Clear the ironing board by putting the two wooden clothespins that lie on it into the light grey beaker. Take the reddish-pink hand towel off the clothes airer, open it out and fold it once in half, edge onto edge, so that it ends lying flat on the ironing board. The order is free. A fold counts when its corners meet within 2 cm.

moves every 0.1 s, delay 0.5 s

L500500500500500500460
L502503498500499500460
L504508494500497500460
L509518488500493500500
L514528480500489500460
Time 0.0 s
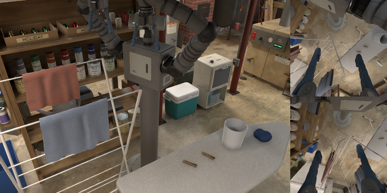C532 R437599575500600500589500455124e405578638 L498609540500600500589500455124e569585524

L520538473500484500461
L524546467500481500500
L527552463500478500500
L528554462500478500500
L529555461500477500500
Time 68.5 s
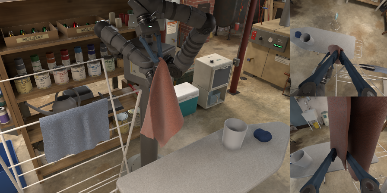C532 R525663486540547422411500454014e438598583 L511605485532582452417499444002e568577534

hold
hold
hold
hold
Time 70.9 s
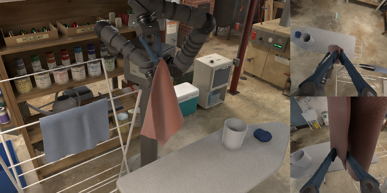C532 R525663486540547422411500454014e438598583 L511605485532582452417499444002e568577534

R493507513
R493507513e488501502
R494506511e491501502
R496505509e493500502
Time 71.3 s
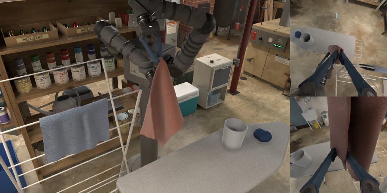C532 R525663487540547422411500454014e437598583 L511605485532582452417499444002e568577534

R497503505e496500501
Re498500500
hold
hold
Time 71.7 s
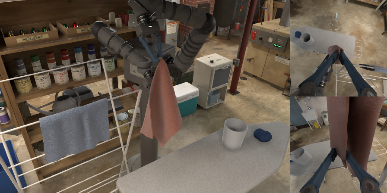C532 R522666491540547421411500454014e433599584 L511605485532582452417499444002e568577534

hold
hold
hold
hold
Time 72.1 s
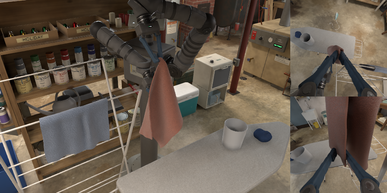C532 R522666492540547422411500454014e432599584 L511605485532582452417499444002e568577534

hold
hold
hold
hold
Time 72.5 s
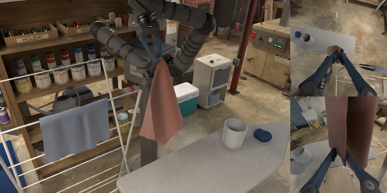C532 R522666492540547422411500454014e432599584 L511605485532582452417499444002e568577534

hold
R499500502
R498499504
R496499508
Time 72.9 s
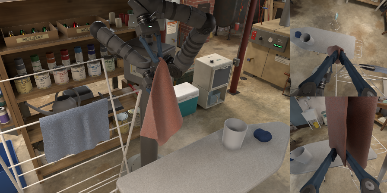C532 R522666492540547422411500454014e432599584 L511605485532582452417499444002e568577534

R495499510
R494499512e492496506
R493498512e492495507
R494499511e493495506
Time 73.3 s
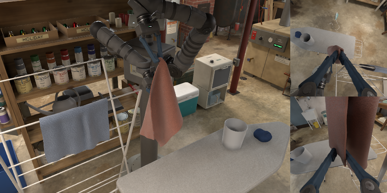C532 R521666493540547422411500454014e432599584 L511605485532582452417499444002e568577534

R496499508e495497504
Re497499502
hold
hold
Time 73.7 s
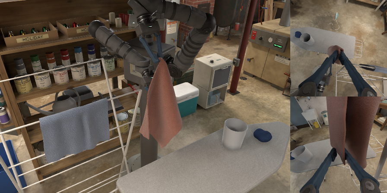C532 R520666496540547422411500454014e429598586 L511605485532582452417499444002e568577534

hold
hold
hold
hold
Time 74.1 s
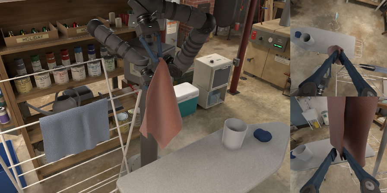C532 R519666498540547422411500454014e428597587 L511605485532582452417499444002e568577534

hold
hold
hold
hold
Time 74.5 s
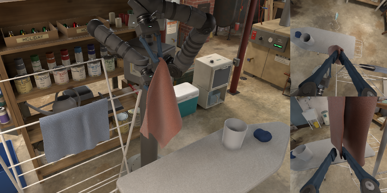C532 R519666498540547422411500454014e428597587 L511605485532582452417499444002e568577534

R500498500
R500496499
R501494498
R501494498
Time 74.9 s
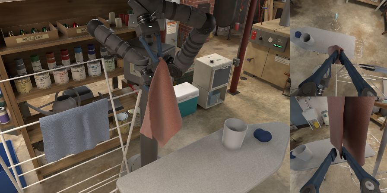C532 R519666498540547422411500454014e428597587 L511605485532582452417499444002e568577534

hold
hold
R500499499
R500499499500500500486
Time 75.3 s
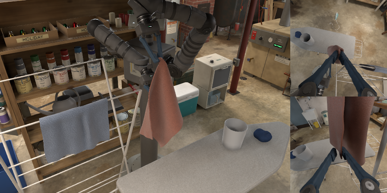C532 R519664498540547422411500454014e428596587 L511605485532582452417499444002e568577534

hold
hold
hold
hold
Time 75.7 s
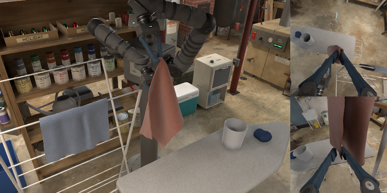C532 R519664498540547422411500454014e428596588 L511605485532582452417499444002e568577534

hold
hold
hold
hold
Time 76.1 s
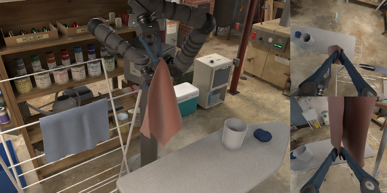C532 R519663498540547422411500454003e429596588 L511605485532582452417499444002e568577534

hold
hold
hold
hold
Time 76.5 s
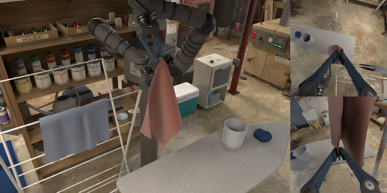C532 R519663498540547422411500454003e429596588 L511605485532582452417499444002e568577534

hold
hold
hold
hold
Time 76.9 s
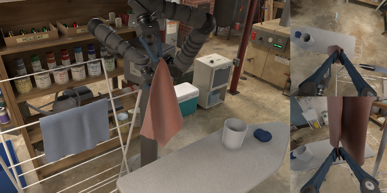C532 R519663498540547422411500454003e429596588 L511605485532582452417499444002e568577534

hold
hold
hold
hold
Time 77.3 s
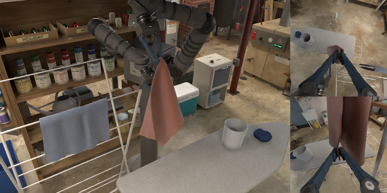C532 R519663498540547422411500454003e429596588 L511605485532582452417499444002e568577534

hold
hold
hold
hold
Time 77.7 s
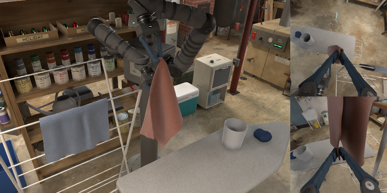C532 R519663498540547422411500454003e429596588 L511605485532582452417499444002e568577534

hold
hold
hold
hold
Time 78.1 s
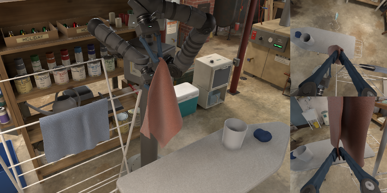C532 R519663498540547422411500454003e429596588 L511605485532582452417499444002e568577534

hold
hold
hold
hold
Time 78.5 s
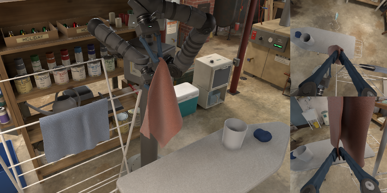C532 R519663498540547422411500454003e429596588 L511605485532582452417499444002e568577534

hold
hold
hold
hold
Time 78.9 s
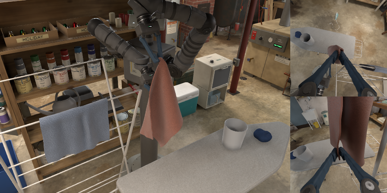C532 R519663498540547422411500454003e429596588 L511605485532582452417499444002e568577534

hold
hold
hold
hold
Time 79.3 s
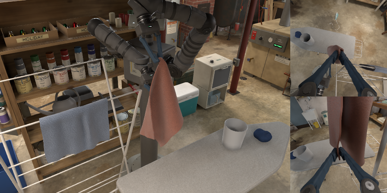C532 R519663498540547422411500454003e429596588 L511605485532582452417499444002e568577534

hold
hold
hold
hold
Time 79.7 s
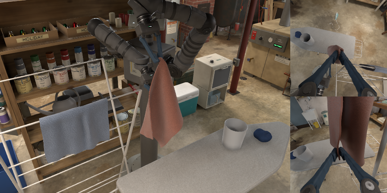C532 R519663498540547422411500454003e429596588 L511605485532582452417499444002e568577534

hold
hold
hold
hold
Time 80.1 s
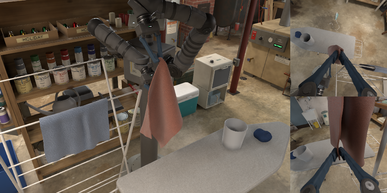C532 R519663498540547422411500454003e429596588 L511605485532582452417499444002e568577534

hold
hold
hold
hold
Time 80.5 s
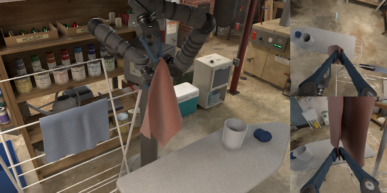C532 R519663498540547422411500454003e429596588 L511605485532582452417499444002e568577534

hold
hold
hold
hold
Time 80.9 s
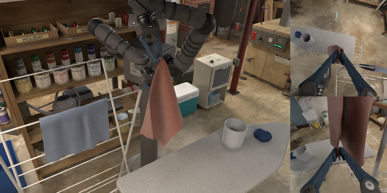C532 R519663498540547422411500454003e429596588 L511605485532582452417499444002e568577534

hold
hold
hold
hold
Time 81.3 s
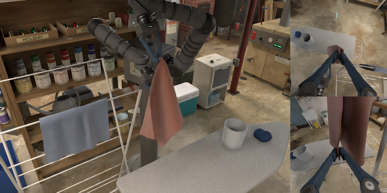C532 R519663498540547422411500454003e429596588 L511605485532582452417499444002e568577534

hold
hold
hold
hold
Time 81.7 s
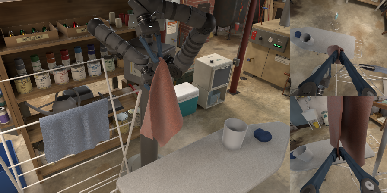C532 R519663498540547422411500454003e429596588 L511605485532582452417499444002e568577534

hold
hold
hold
hold
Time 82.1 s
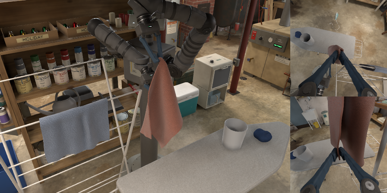C532 R519663498540547422411500454003e429596588 L511605485532582452417499444002e568577534

hold
hold
hold
hold
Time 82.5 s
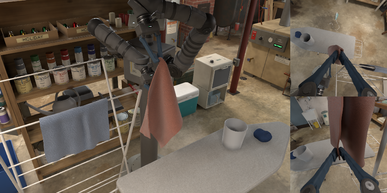C532 R519663498540547422411500454003e429596588 L511605485532582452417499444002e568577534

hold
hold
hold
hold
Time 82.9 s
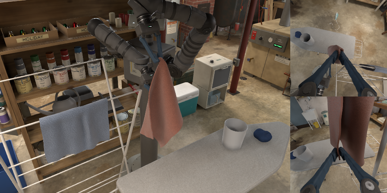C532 R519663498540547422411500454003e429596588 L511605485532582452417499444002e568577534

hold
hold
hold
hold
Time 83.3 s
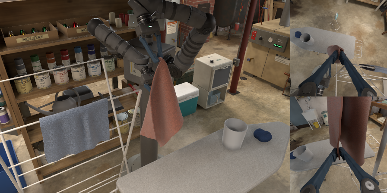C532 R519663498540547422411500454003e429596588 L511605485532582452417499444002e568577534

hold
hold
hold
hold
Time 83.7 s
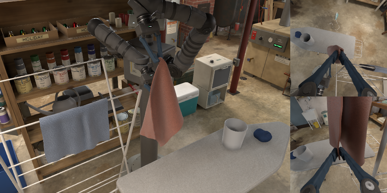C532 R519663498540547422411500454003e429596588 L511605485532582452417499444002e568577534

hold
hold
hold
hold
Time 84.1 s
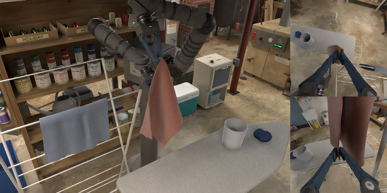C532 R519663498540547422411500454003e429596588 L511605485532582452417499444002e568577534

hold
hold
hold
hold
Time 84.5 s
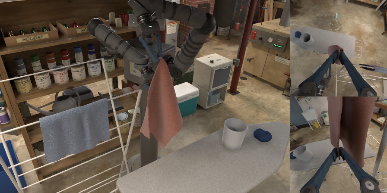C532 R519663498540547422411500454003e429596588 L511605485532582452417499444002e568577534

hold
hold
hold
hold
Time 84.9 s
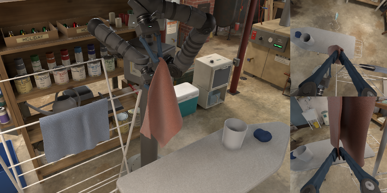C532 R519663498540547422411500454003e429596588 L511605485532582452417499444002e568577534

hold
hold
hold
hold
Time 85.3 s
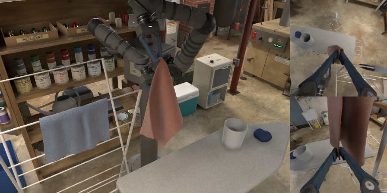C532 R519663498540547422411500454003e429596588 L511605485532582452417499444002e568577534

hold
hold
hold
hold
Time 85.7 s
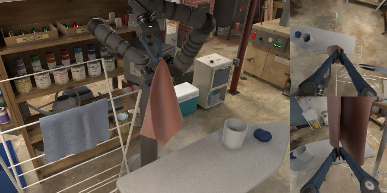C532 R519663498540547422411500454003e429596588 L511605485532582452417499444002e568577534

hold
hold
hold
hold
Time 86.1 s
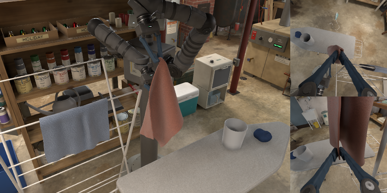C532 R519663498540547422411500454003e429596588 L511605485532582452417499444002e568577534

hold
hold
hold
hold
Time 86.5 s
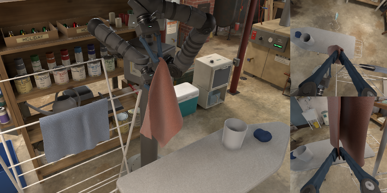C532 R519663498540547422411500454003e429596588 L511605485532582452417499444002e568577534

hold
hold
hold
hold
hold
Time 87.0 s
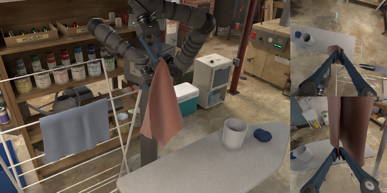C532 R519663498540547422411500454003e429596588 L511605485532582452417499444002e568577534

hold
hold
hold
R500499499 L501500498500499501500
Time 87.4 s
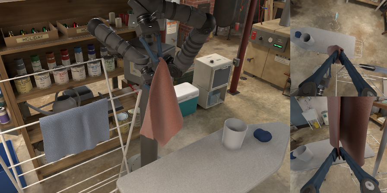C532 R519663498540547422411500454003e429596588 L511605485532582452417499444002e568577534

R500497498500501499500 L503500496500498502500
R500494496e504496502 L505501492500495504500
R501492495500502498500 L507501488500493506500
R501489493500503498500 L509502484500490507500
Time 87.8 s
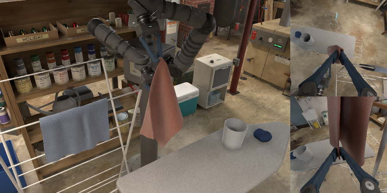C532 R519663498540547422411500454003e429596588 L511605485532582452417499444002e568577534

R501487491501503498500 L512502480500488509500
R501484489501504498500 L514502476499486511500
R501482488501504497500 L516502472499484513500
R501479486500505497500e512491505 L518503468499481515500
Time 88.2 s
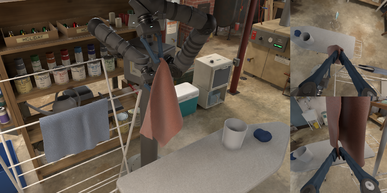C532 R519662497540547421411501455003e429595588 L513605483531583454420496440002e569578533

R501478483500505496500e514491505 L520504464499479516500
R501475481500505496500e515491505 L522505461499476518500
R501474479501505496500e514493503 L524506458498475519500
R500474477500504497500e513495502 L525507455498474520500
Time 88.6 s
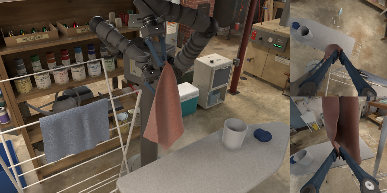C532 R519657493538547420409503459003e432593589 L517606476527587458431487429002e572582529

R500475476500503497500 L525508454498473520500
R500476476500502497500 L525509454498473521500
R499475475500502497500 L525510454498473520500
R498476474499501497500e503508492 L525512454498474520500
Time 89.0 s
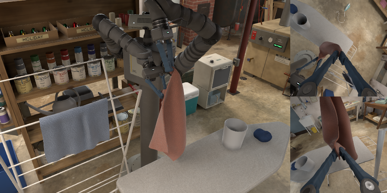C532 R520649487535545418407507464003e437590591 L524607463519591464455475414002e575588522

R497479473e498514486 L524512454497474520500
R494482471 L522515454497474520500
R490485469499499499500 L520517455497474520500
R487488468 L519520457498474520500
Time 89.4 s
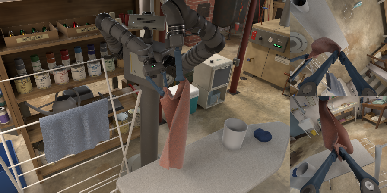C532 R519641479534545417406511467003e440589590 L532610448507594467491467406002e578596515

R484491467499499500500 L517522459498474519500
R483493467498499500500 L514522461498475518500
R482495468498499501500 L512522464498477517500
R481497470 L510522468498480516500
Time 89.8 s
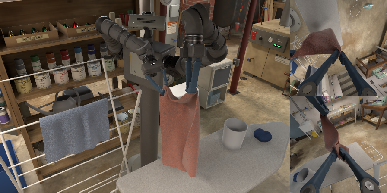C532 R518634470535544417406512467003e440594586 L539615432495594465527468409002e580605509

R481499472499500501500 L508521472499482514500
R482501475499500501500 L506519477499484512500
R482502477499500501500 L504518481500486510500
R483503481499500501500 L502516484500489508500
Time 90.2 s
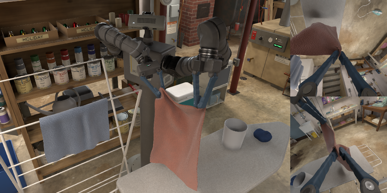C532 R511632458536543417407511465003e438602580 L545623417485591461561477424002e581614504

R485503484499500501500 L502515487500491507500
R487502488 L502511490500493505500
R489501491498501501500 L502509493500495503500
L501505496
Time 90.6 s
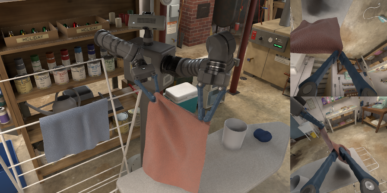C532 R506632450536543417407509465003e439610575 L546629410480588458575486436002e583620501

hold
R498499500500500500500
hold
hold
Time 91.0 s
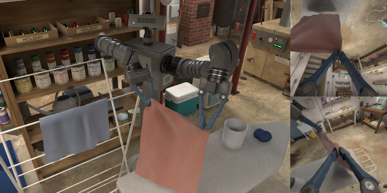C532 R502633445535543417407508464003e439615572 L547633407478587456581492442002e583624500

hold
hold
hold
hold
